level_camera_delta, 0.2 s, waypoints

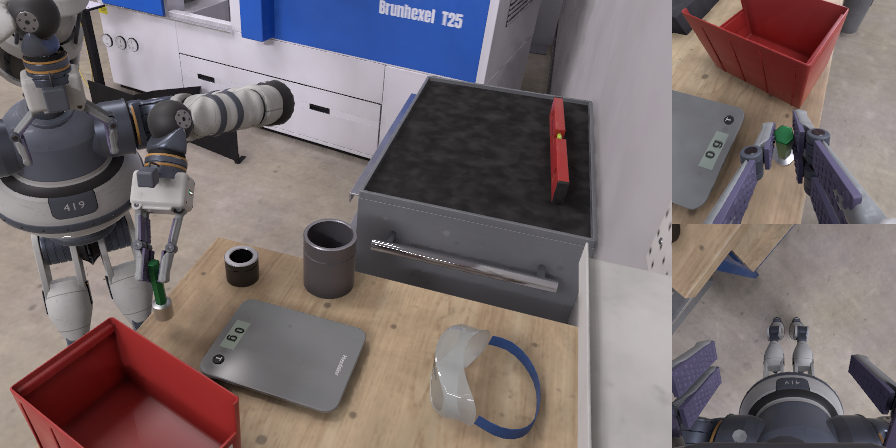R -429 488 854, 0 100 0, -90 0 -43, 120. L -253 568 658, -4 71 -70, -100 0 5, 17. Camera 698, 2 58 81, 100 -3 0

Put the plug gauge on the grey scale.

R500500500 L526498493500493500484
